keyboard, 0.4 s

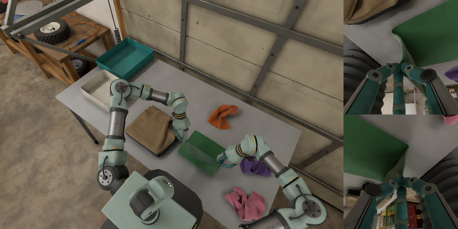R 251 960 355, -39 92 1, -57 -23 -78, 1, tips 0 -7 148, 7 5 147, -8 6 149. L 60 971 495, 12 92 -37, 58 23 78, 0, tips 0 8 149, 6 -4 149, -3 -7 148. Base. Camera 1959, 0 83 56, 100 0 0

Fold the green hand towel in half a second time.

R> d20 f33 w27 k3 x1 L> d19 f32 w26 e1 j3 z3
